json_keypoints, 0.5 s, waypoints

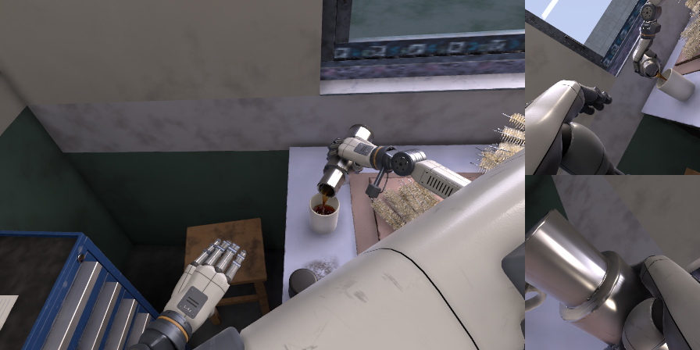R 487 -423 112, 45 -9 -89, 88 18 43, 55, tips -2 4 123, 22 73 124, 5 76 126, -11 84 122, -25 96 106. L 385 39 221, 45 -46 -76, -7 83 -55, 96, tips 15 12 123, 21 -106 124, 4 -106 125, -13 -107 122, -28 -104 102. Camera 80 116 830, 56 -37 -74, -64 -76 -10
{"right": {"points": [433.0, -411.5, 218.5, 454.0, -429.5, 95.9, 520.2, -415.7, 128.1], "thumb": [-2.0, 4.5, 123.1], "index": [22.1, 73.0, 124.4], "middle": [4.9, 75.5, 125.8], "ring": [-11.5, 83.6, 122.2], "little": [-25.4, 95.9, 106.3]}, "left": {"points": [330.1, 94.3, 312.2, 380.6, 87.3, 189.0, 388.7, -9.5, 252.5], "thumb": [15.0, 11.9, 122.7], "index": [21.1, -105.9, 124.1], "middle": [3.6, -106.1, 125.5], "ring": [-12.7, -106.8, 122.0], "little": [-28.4, -104.2, 102.4]}}

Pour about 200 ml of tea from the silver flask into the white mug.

{"right": {"points": [438.2, -428.4, 206.5, 458.3, -425.3, 84.5, 512.7, -418.3, 108.4], "thumb": [0.0, 45.2, 120.2], "index": [20.9, 52.0, 119.5], "middle": [4.7, 63.3, 121.4], "ring": [-11.8, 78.5, 121.8], "little": [-25.4, 90.9, 108.4]}, "left": {"points": [329.2, 94.2, 312.2, 379.8, 87.1, 189.1, 387.8, -9.6, 252.6], "thumb": [15.0, 12.0, 122.7], "index": [21.5, -106.3, 123.6], "middle": [4.4, -106.6, 124.7], "ring": [-12.6, -106.8, 122.0], "little": [-28.3, -104.3, 102.4]}}
